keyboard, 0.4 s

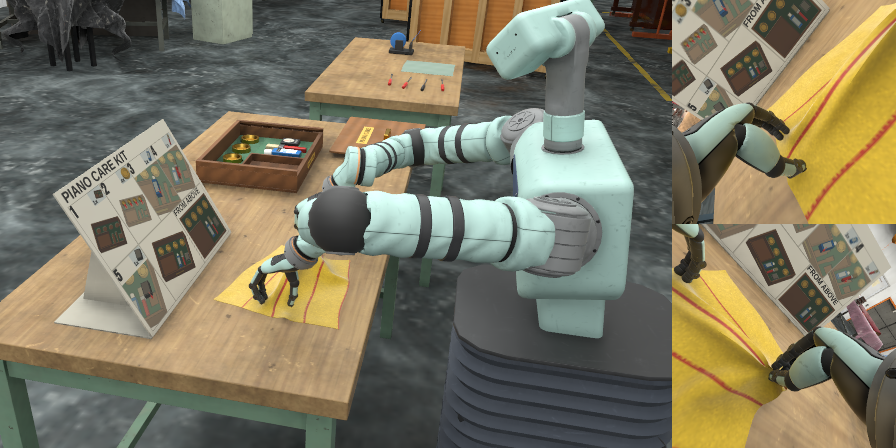R -31 665 1245, -2 100 0, -97 -2 23, 0, tips 14 31 104, 18 42 105, 4 41 105. L -83 703 1066, 1 100 0, 96 -1 -29, 42, tips 13 -12 105, 18 -67 105, 3 -67 106. Base. Camera 725, 2 45 89, 100 -4 0

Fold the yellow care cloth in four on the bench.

L> f4 w1 x1
